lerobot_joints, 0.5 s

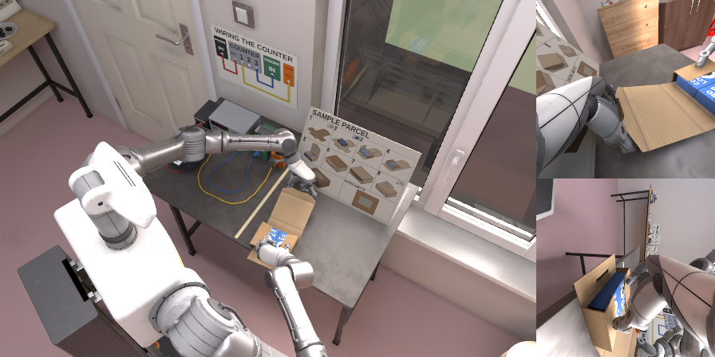R joints 23 38 -66 114 59 -28 -90, 453 22 47, 58 51 -64, -63 77 3, 50, tips 11 5 133, 16 96 135, 7 47 79, -11 44 69. L joints 48 29 -52 60 96 -60 -41, 657 123 32, -31 -14 -94, -41 91 0, 24, tips 15 -23 122, 17 -79 123, 6 -47 80, -11 -43 71. Torso joints 809. Base. Camera 51 -558 1463, 33 47 -82, 79 -62 -4
{"right_j1.pos": 22.9, "right_j2.pos": 38.5, "right_j3.pos": -66.4, "right_j4.pos": 113.9, "right_j5.pos": 59.3, "right_j6.pos": -27.6, "right_j7.pos": -89.8, "right_grip.pos": 48, "right_thumb_x.pos": 11.2, "right_thumb_y.pos": 5.4, "right_thumb_z.pos": 133.4, "right_index_x.pos": 15.8, "right_index_y.pos": 95.9, "right_index_z.pos": 135.3, "right_middle_x.pos": 6.8, "right_middle_y.pos": 47.2, "right_middle_z.pos": 78.8, "right_ring_x.pos": -10.7, "right_ring_y.pos": 44.1, "right_ring_z.pos": 69.3, "left_j1.pos": 47.9, "left_j2.pos": 29.1, "left_j3.pos": -51.8, "left_j4.pos": 60.0, "left_j5.pos": 95.7, "left_j6.pos": -60.3, "left_j7.pos": -40.5, "left_grip.pos": 23, "left_thumb_x.pos": 15.1, "left_thumb_y.pos": -22.7, "left_thumb_z.pos": 122.0, "left_index_x.pos": 16.9, "left_index_y.pos": -78.5, "left_index_z.pos": 123.0, "left_middle_x.pos": 6.4, "left_middle_y.pos": -47.3, "left_middle_z.pos": 80.3, "left_ring_x.pos": -10.8, "left_ring_y.pos": -43.4, "left_ring_z.pos": 71.4, "t1.pos": 808.9, "forward.pos": 0.0, "left.pos": 0.0, "turn_left.pos": 0.0}

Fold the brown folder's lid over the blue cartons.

{"right_j1.pos": 23.3, "right_j2.pos": 38.6, "right_j3.pos": -66.7, "right_j4.pos": 113.5, "right_j5.pos": 60.4, "right_j6.pos": -27.3, "right_j7.pos": -90.1, "right_grip.pos": 47, "right_thumb_x.pos": 11.5, "right_thumb_y.pos": 6.1, "right_thumb_z.pos": 133.6, "right_index_x.pos": 16.3, "right_index_y.pos": 96.0, "right_index_z.pos": 135.4, "right_middle_x.pos": 6.8, "right_middle_y.pos": 47.2, "right_middle_z.pos": 79.0, "right_ring_x.pos": -10.7, "right_ring_y.pos": 44.3, "right_ring_z.pos": 68.8, "left_j1.pos": 47.6, "left_j2.pos": 32.8, "left_j3.pos": -51.2, "left_j4.pos": 68.0, "left_j5.pos": 103.2, "left_j6.pos": -66.0, "left_j7.pos": -31.5, "left_grip.pos": 23, "left_thumb_x.pos": 15.3, "left_thumb_y.pos": -22.4, "left_thumb_z.pos": 122.7, "left_index_x.pos": 16.9, "left_index_y.pos": -78.5, "left_index_z.pos": 123.0, "left_middle_x.pos": 6.4, "left_middle_y.pos": -47.3, "left_middle_z.pos": 79.7, "left_ring_x.pos": -10.8, "left_ring_y.pos": -43.4, "left_ring_z.pos": 70.7, "t1.pos": 808.4, "forward.pos": 0.2, "left.pos": 0.1, "turn_left.pos": 0.0}
